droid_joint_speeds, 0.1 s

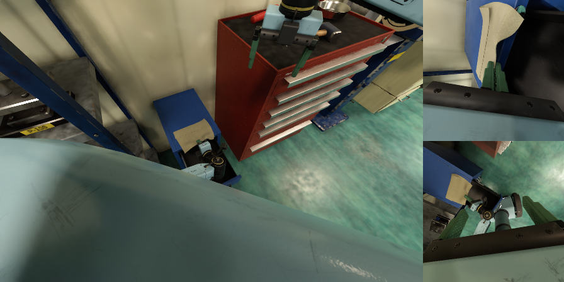R joints 97 10 -86 73 -85 97 -117, 499 -18 1044, 0 0 -100, 0 -100 0, 110. L joints 7 5 -45 69 -58 -80 17, 413 201 636, 62 65 -44, -30 -32 -90, 2. Torso joints 274. Camera 84 21 1289, 48 16 -86, 32 -95 0

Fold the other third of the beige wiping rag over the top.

[0.00, 0.00, 0.00, 0.00, 0.00, 0.00, 0.00, 0.00, -0.02, 0.02, 0.05, 0.13, 0.14, 0.02, -0.15, 1.00, 0.000]
